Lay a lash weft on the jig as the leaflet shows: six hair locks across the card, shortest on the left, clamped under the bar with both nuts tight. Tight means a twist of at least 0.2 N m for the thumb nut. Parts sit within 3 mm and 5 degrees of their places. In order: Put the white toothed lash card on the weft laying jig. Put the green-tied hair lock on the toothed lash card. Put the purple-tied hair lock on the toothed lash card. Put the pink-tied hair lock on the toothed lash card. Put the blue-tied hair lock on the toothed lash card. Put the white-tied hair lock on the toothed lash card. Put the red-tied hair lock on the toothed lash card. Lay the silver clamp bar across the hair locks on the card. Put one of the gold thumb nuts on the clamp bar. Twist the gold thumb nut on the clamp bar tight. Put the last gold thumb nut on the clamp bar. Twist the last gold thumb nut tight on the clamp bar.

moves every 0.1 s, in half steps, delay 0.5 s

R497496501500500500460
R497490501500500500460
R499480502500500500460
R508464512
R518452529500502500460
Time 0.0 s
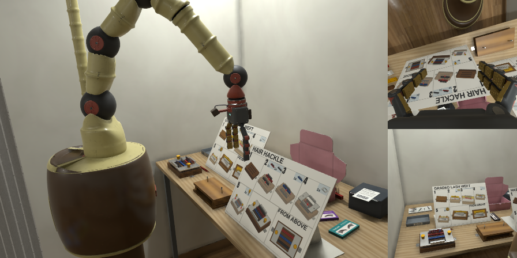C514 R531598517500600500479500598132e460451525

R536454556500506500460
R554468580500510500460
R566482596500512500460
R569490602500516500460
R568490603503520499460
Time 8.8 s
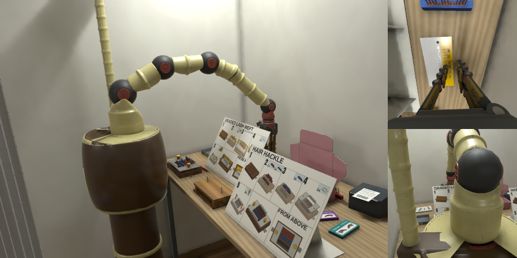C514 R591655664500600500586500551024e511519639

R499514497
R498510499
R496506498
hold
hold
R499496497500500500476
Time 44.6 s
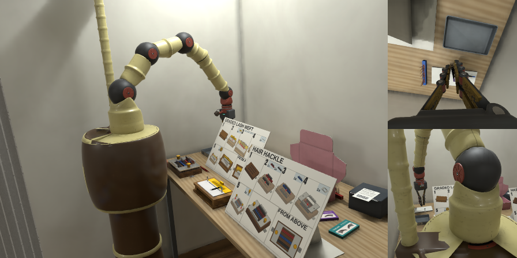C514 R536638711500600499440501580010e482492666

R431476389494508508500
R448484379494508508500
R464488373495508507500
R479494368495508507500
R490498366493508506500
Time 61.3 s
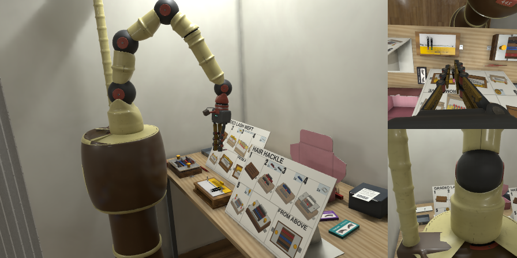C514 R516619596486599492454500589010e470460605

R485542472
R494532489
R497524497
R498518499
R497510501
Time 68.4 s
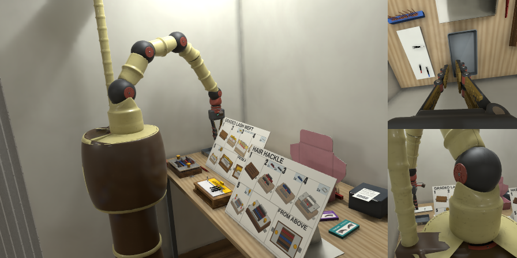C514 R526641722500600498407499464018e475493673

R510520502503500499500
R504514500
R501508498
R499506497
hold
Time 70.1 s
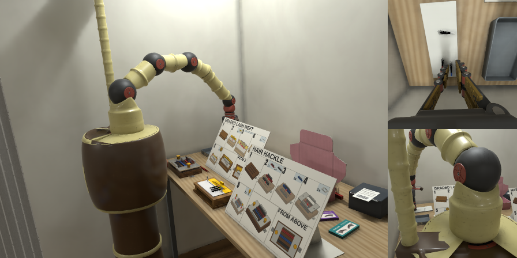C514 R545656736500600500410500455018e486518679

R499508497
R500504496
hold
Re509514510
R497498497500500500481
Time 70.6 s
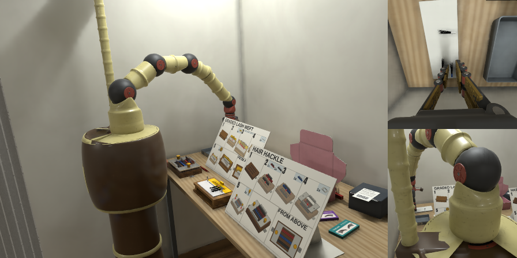C514 R545658736500600500410500455018e486520680

hold
hold
hold
hold
hold
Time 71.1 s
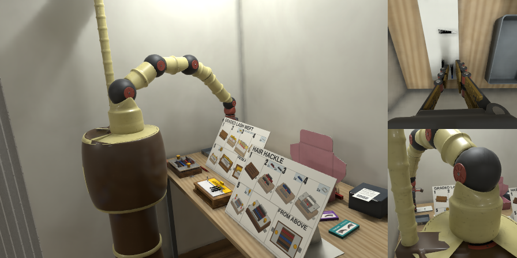C514 R545660736500600500410500455018e487521680

hold
hold
R498494499
R498488499
R498480499
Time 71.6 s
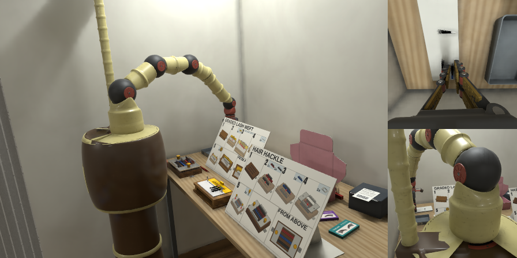C514 R545660736500600500410500455010e487521680

R499474497
R497474497
R499480497
R499486497
hold
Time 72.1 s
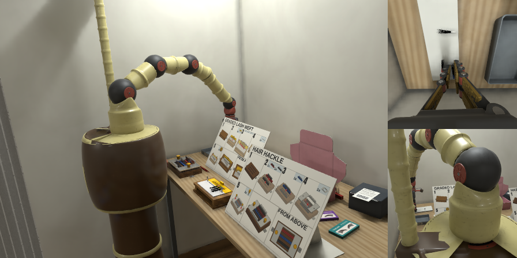C514 R545659736500600500410500455009e487521680

hold
hold
R495484496
R489472491
R468462478500502500500
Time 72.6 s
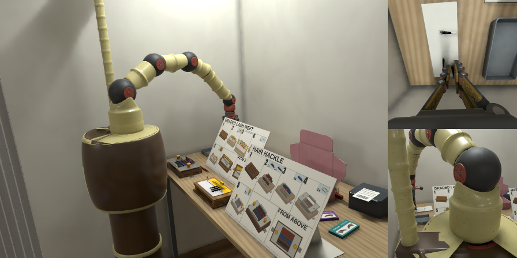C514 R545655736500600500410500455009e486517680

R445460460498506499500
R422458442498510499500
R408460430497516501500
R406466418496522500500
R411472411493528501500
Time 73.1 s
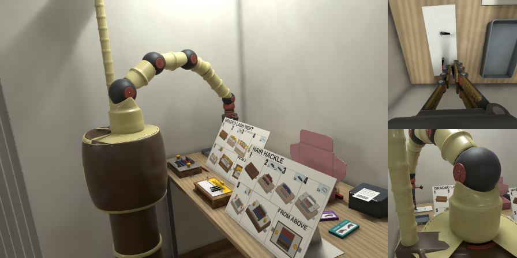C514 R544651735500600500410500456009e485514679

R419476402493532501500
R429478395494536500500
R438480388493540501500
R448480384493544501500
R461484380491546501500
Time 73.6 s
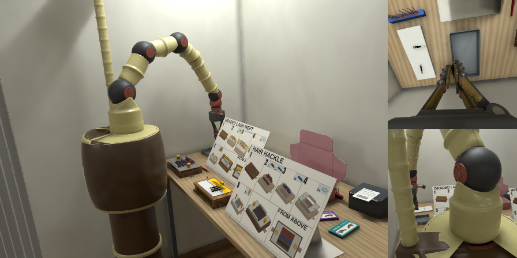C514 R522642718502600499405502469009e475492672

R470486379490546503500
R479490379490548503500
R488492376490548503500
R493494376490548503500
R497494376492550503500
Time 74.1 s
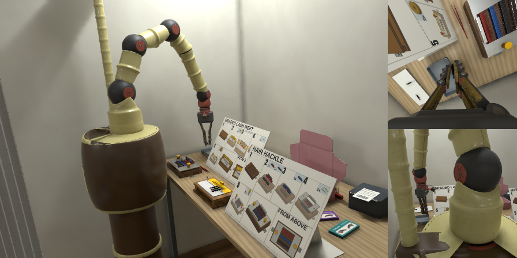C514 R505637689501600494400501505009e467476660

R502496375492548503500
R506496375492548503500
R509496374492546503500
R509498374492542503500
R508500371492540503500
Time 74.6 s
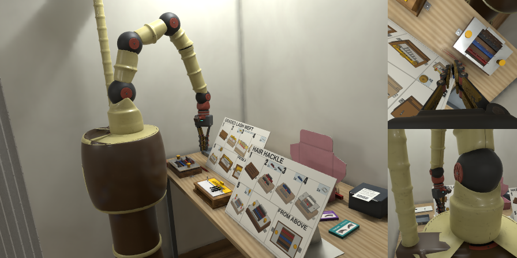C514 R501635657494599488412501548009e469470645

R508500371494536504500
R508500369494532504500
R509502367494528504500
R508508371495522502500
R506514379495516502500
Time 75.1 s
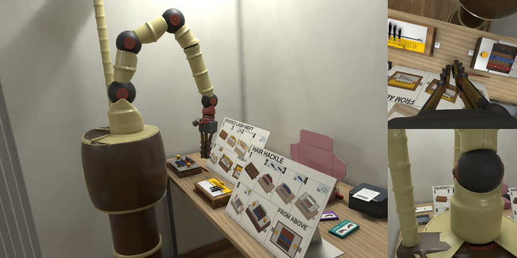C514 R502635623485598488439501580009e475469625

R507520404496510500500
R506524429
R503526460
R501526483
R500522496497500501500
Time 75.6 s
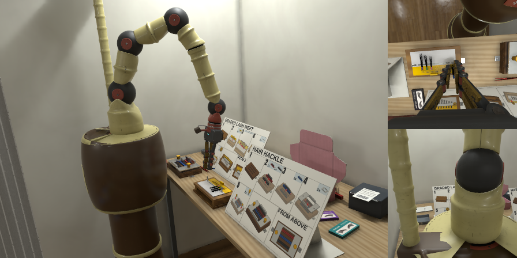C514 R504637589479597491462500593009e480471601

R498516499
R500510500
R500504500
R498500499
hold
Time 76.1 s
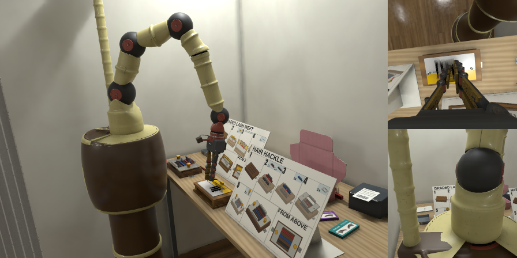C514 R505644576478597490465502594009e484477590

hold
hold
hold
hold
R498498504
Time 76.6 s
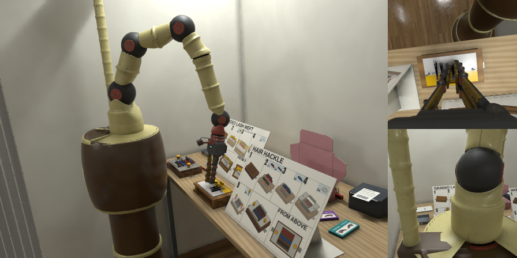C514 R505646576478597490465502594009e486480590

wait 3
R497502501501498498500
R497506501503496499500
R497508501
R500506500
R501504503
R501500503
R501498503
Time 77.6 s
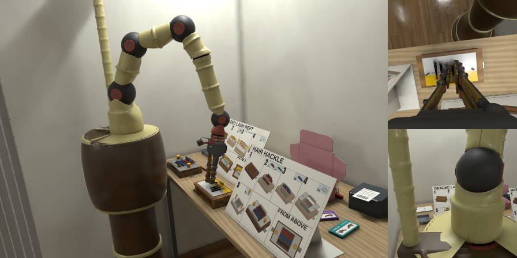C514 R505647576478597490465502594009e486480590

hold
hold
R501498503500500500514
R501498503500500500505
hold
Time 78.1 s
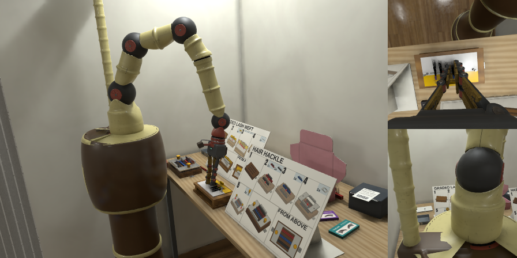C514 R505649576478597491464501593009e487482590

hold
hold
hold
hold
hold
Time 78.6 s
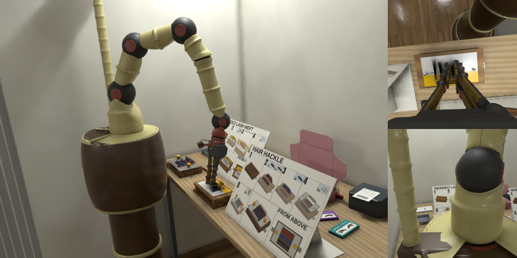C514 R506649576478597491464501593010e487482590

R497484501
R497470501
R497454507
R494448519500498500507
R497452550498494499500
R494460584500490500500
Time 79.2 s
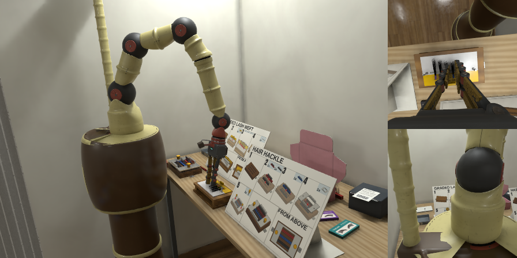C514 R506649576478597491464501593014e487482590

R494468610500478500500
R491476622503468499500
R489480625503456497500
R490482624505448498500
R488484618505442498500
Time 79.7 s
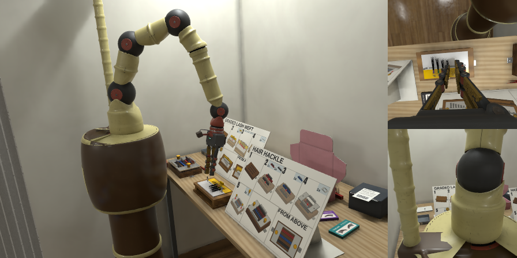C514 R505638584479597489461502592014e481473595

R490486613507436499500
R492486609507434499500
R493486605507432499500
R496488604508428501500
R497490602508426501500
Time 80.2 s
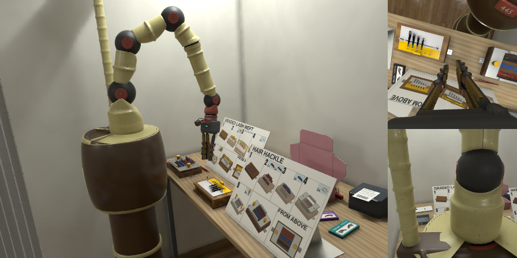C514 R504632616486598483430502571021e475467617

R499490601508426501500
R501490598508426501500
R505492599507426503500
R507494598507426503500
R514494599507426503500
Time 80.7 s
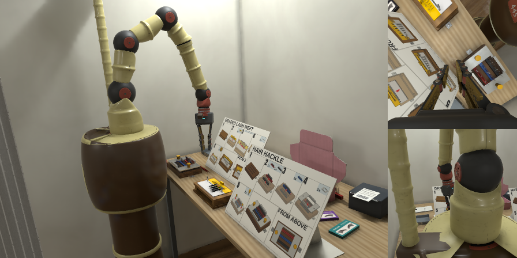C514 R503628646499598483401501515021e466464636

R521496595507426505500
R531502593507426505500
R541506588506426507500
R557514582504428506500
R568520576505430504500
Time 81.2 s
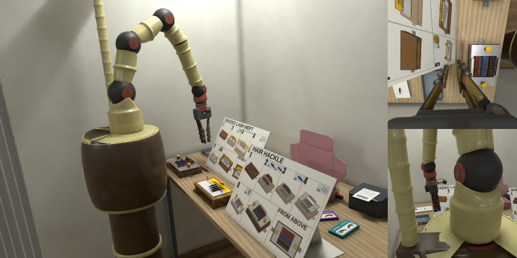C514 R504627673507599490414500449021e462464648

R578528567505432504500
R589530558502436505500
R599536549502440505500
R605542545503444503500
R606548537502454501500
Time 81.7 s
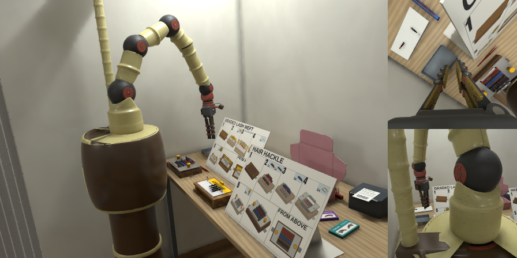C514 R515629698505600497465499406021e467471659

R602550531502464501500
R584548522503476499500
R566542514502486496500
R543532507502494496500
R526526504
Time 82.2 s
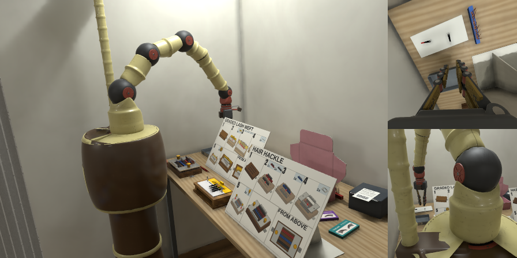C514 R541640713500600500521500402021e483490667

R514518502
R505514498
R500510496
R499506497
hold
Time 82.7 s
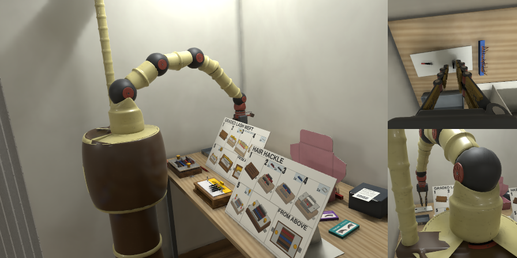C514 R560652718499600500537500407021e494513670

hold
hold
hold
hold
R498494495
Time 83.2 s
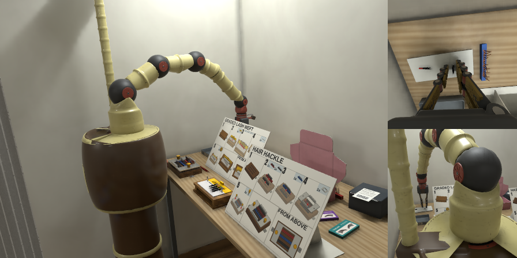C514 R561656718500600500537500407021e495517670

R499494493
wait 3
R499502497
R499508497
R499512497
R499512497
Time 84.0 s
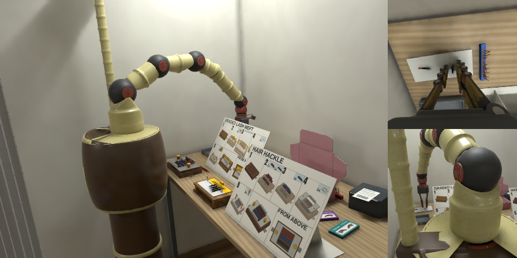C514 R561655718500600500536500407021e495517670

R497510497
R497506497
R499500497
R499498497500500500490
R499498497500500500490
R499498497500500500479
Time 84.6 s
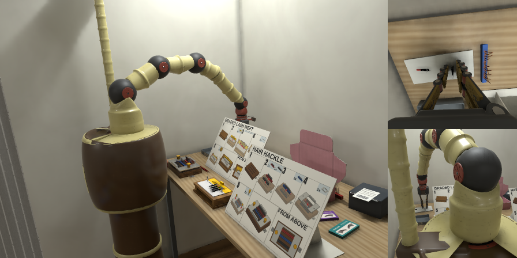C514 R561659718500600500536500407021e496520670

hold
hold
R497498497
hold
hold
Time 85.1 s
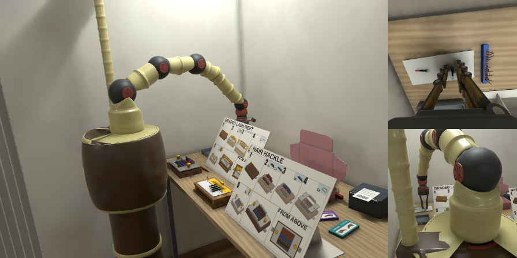C514 R561659718500600500537500407021e496521670

hold
hold
hold
R499488497
R497480497
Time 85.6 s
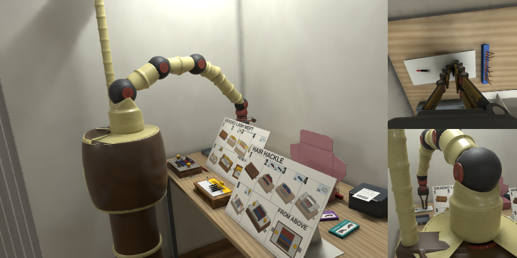C514 R561660718500600500536500407010e496521670

R499474497
R497474497
R498480499
R498486499
hold
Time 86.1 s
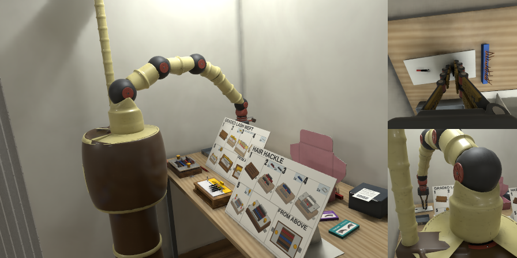C514 R561659718500600500537500407009e496520670

hold
hold
R495482496
R485470494500502500500
R464454487500506500500
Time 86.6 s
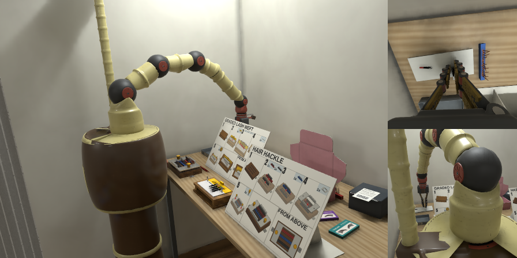C514 R561655718500600500537500407009e495517670

R439446479500512500500
R414438471500522500500
R394440463500532500500
R390444457501544498500
R393448454501552498500
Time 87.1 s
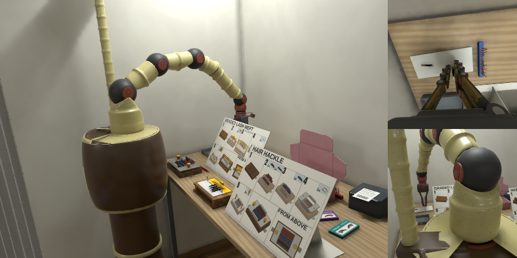C514 R559651717500600500535500406009e495513669

R399454450498558499500
R406458444498564499500
R414464436498568499500
R424470428496570498500
R437478418496572498500
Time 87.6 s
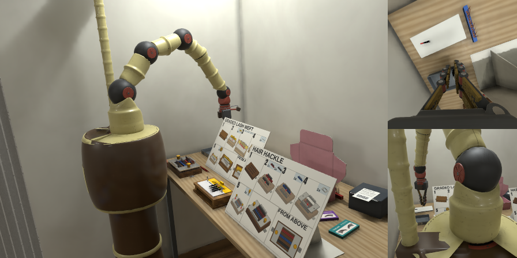C514 R534636709503600501507501400009e481488665

R449484410494572498500
R464490403494574498500
R476496401494576498500
R482502397494576498500
R488502398494574498500
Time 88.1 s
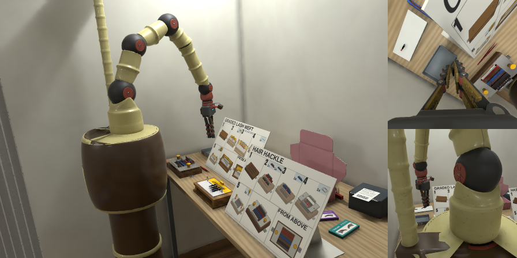C514 R511627692506600498448501415009e466470657

R492502397494574500500
R495504396492574499500
R498508395492574499500
R498510393493572501500
R500508394493572501500
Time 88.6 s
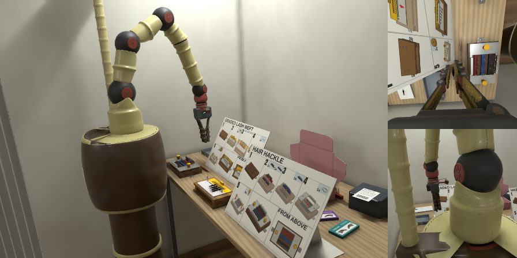C514 R503626666504599491405501468009e462463646

R499510392493570501500
R501510388493568501500
R501510382495564502500
R501512377495560502500
R500516374495554502500
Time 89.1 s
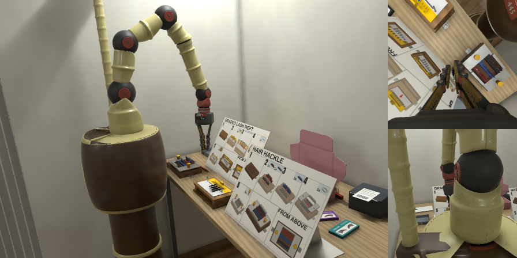C514 R502629639495599486406500535009e466463633

R501520373495546502500
R501522377495536502500
R501526397496524500500
R502530423498512499500
R502532453498504499500
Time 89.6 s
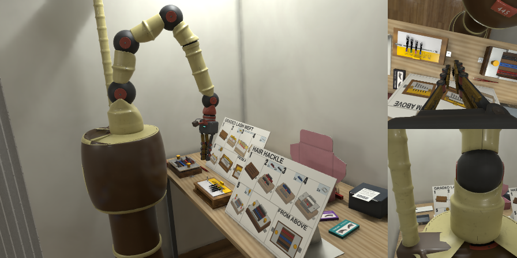C514 R502632608485598489443500582009e473466614

R499530476
R499524491496500498500
R500518500
R499510502
R497506501
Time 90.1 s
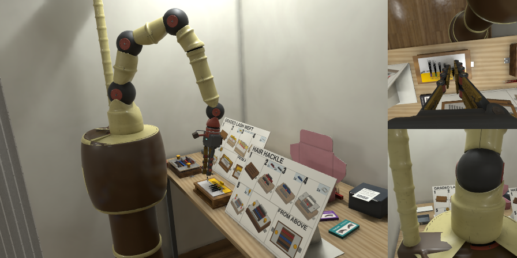C514 R502640581481598493465500594009e479472594

hold
hold
hold
hold
hold
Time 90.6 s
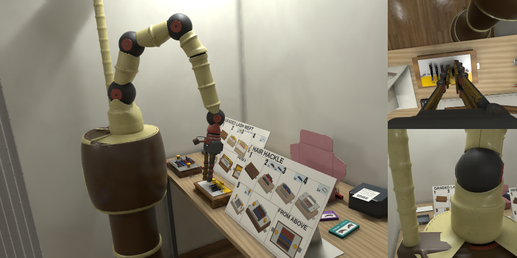C514 R502646579481598491465502594009e483478592

R499498502
R498498504
R498498504
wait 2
R498502499502498501500
R496508498502496501500
R496510500
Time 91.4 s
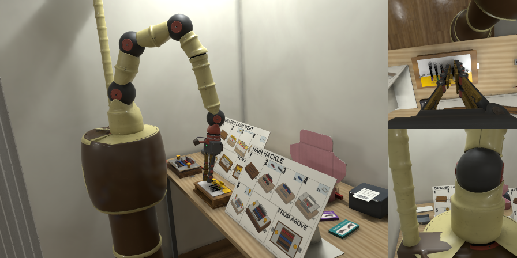C514 R502646579481598491465502594009e483478592

R497508501
R501502503
R501498503e525502502
R501498503
hold
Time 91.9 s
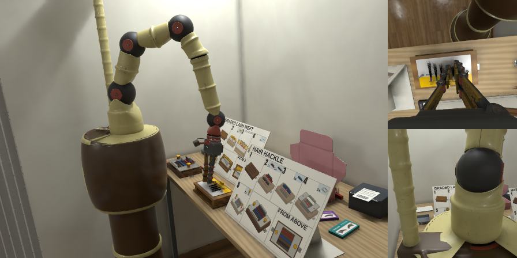C514 R502648579481598492464501593009e484479591

hold
R500498500500500500514
R500498500500500500506
hold
hold
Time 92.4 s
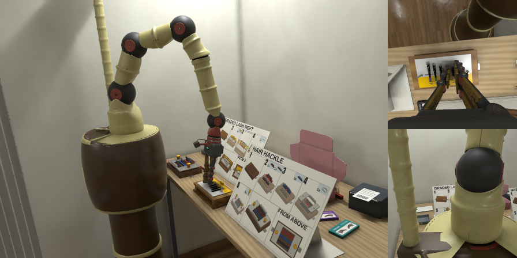C514 R503649580481598492464501593009e486480591

hold
R497496501
hold
hold
hold
R497484501
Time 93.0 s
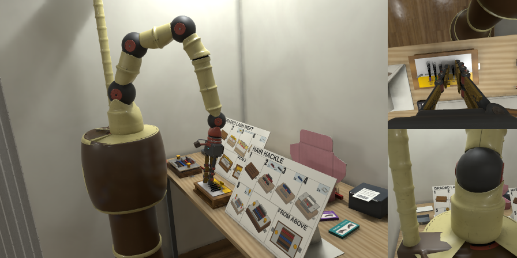C514 R503649580481598492464501593019e486481591

R498470504
R499456508
R496450520500500500505
R494454552500498500500
R492464583500494500500
R493472612500488500500
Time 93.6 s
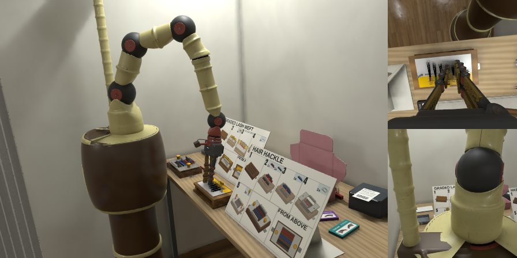C514 R503648580481598492464501593015e486480591

R493478627501482498500
R492484635503476497500
R489486636505472498500
R490488634505468498500
R492488631506464496500
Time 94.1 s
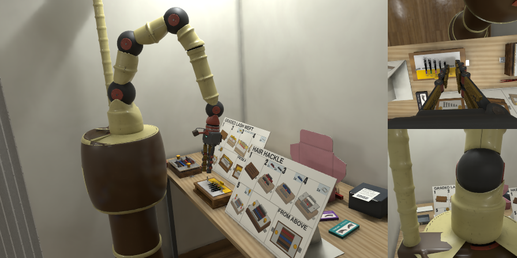C514 R502637590482598491462501592019e479470600

R492488631508460497500
R494490631508458497500
R497492628510458497500
R500492627509456499500
R508494627509454499500
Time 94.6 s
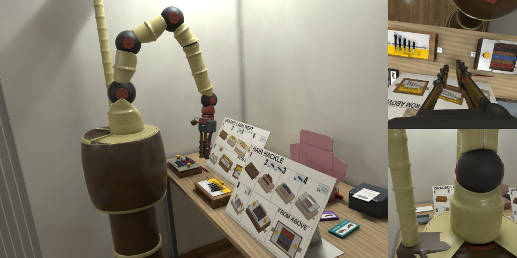C514 R501633626486598487441502581020e473467624

R517496628510454497500
R524498627510454497500
R533500626509454499500
R546506620509454499500
R561512616509456499500
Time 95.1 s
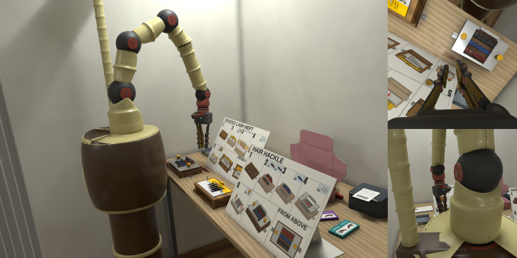C514 R500631661494599488415502553020e466467644

R573518608508460501500
R583522599508462501500
R593528588509466499500
R601534580507470499500
R603540570507474499500
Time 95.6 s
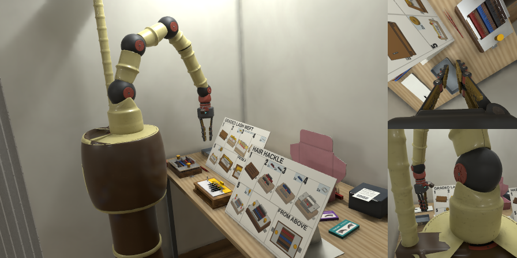C514 R508631696500600492401501512020e466474660

R600544563505480498500
R583546545505486498500
R564542528
R543536516503496497500
R527528509
